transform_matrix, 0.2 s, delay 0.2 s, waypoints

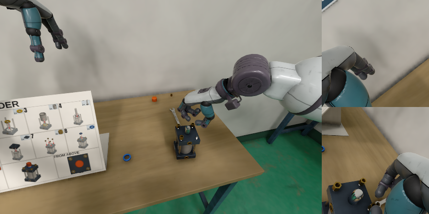R 605 -167 988, 0 0 -100, 70 71 0, 7, tips 24 38 133, 26 78 135, 9 54 92. L 742 306 1233, 0 0 -100, -100 0 0, 119, tips 21 14 152, 30 -130 154, 6 -130 154. Base. Camera 235 -8 1361, 79 -7 -62, -9 -100 0
right matrix: -0.710 0.704 0.000 0.605 0.704 0.710 0.001 -0.167 0.001 0.001 -1.000 0.988; gripper: 0.007; thumb: 0.024 0.038 0.133; index: 0.026 0.078 0.135; middle: 0.009 0.054 0.092
left matrix: 0.000 -1.000 -0.002 0.742 -1.000 0.000 -0.001 0.306 0.001 0.002 -1.000 1.233; gripper: 0.119; thumb: 0.021 0.014 0.152; index: 0.030 -0.130 0.154; middle: 0.006 -0.130 0.154
base: 0.000 0.000 0.000

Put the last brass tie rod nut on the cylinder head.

right matrix: -0.706 0.708 -0.002 0.611 0.708 0.706 0.006 -0.167 0.005 0.003 -1.000 1.014; gripper: 0.009; thumb: 0.024 0.036 0.133; index: 0.025 0.080 0.135
left matrix: 0.001 -1.000 0.000 0.741 -1.000 -0.001 0.000 0.306 0.000 0.000 -1.000 1.233
base: -0.001 0.000 0.000
